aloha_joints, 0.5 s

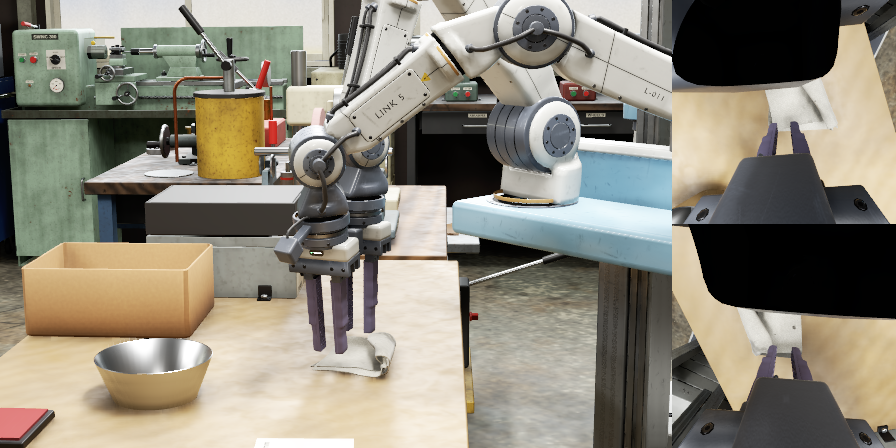R joints 8 27 136 -1 17 -34, 580 -228 37, 0 0 -100, 44 -90 0, 21. L joints -40 56 72 9 56 -118, 665 -185 37, -12 -7 -99, -45 89 0, 18. Torso joints 724. Camera 1525 874 451, -62 -76 -19, -77 64 -1
[-0.706, 0.978, 1.250, 0.159, 0.970, -2.066, 0.23, 0.141, 0.479, 2.367, -0.009, 0.290, -0.588, 0.26, 0.724]

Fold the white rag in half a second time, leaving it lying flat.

[-0.716, 1.053, 1.174, 0.156, 0.973, -2.053, 0.23, 0.175, 0.556, 2.343, 0.007, 0.236, -0.641, 0.22, 0.724]
